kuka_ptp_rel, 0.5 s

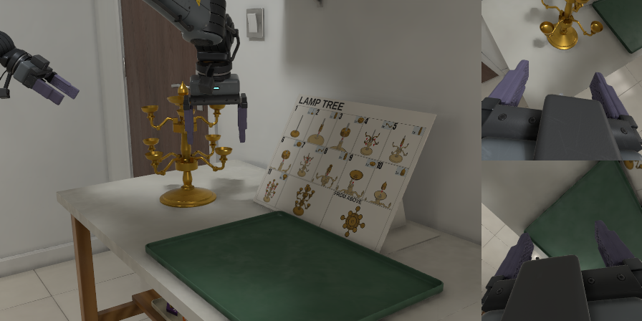R joints -48 -3 9 120 -22 -62 -14, 165 -249 225, 15 7 -99, 43 -90 0, 94. L joints 7 67 -62 99 -16 20 24, 309 238 275, 24 -77 -59, -95 -30 0, 94. Torso joints 780. Base. Camera -828 -702 450, 90 36 -25, 37 -93 -2

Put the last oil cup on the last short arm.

R: PTP_REL {A1 -0.30, A2 -0.21, A3 0.98, A4 -0.26, A5 -1.11, A6 0.79, A7 0.39}
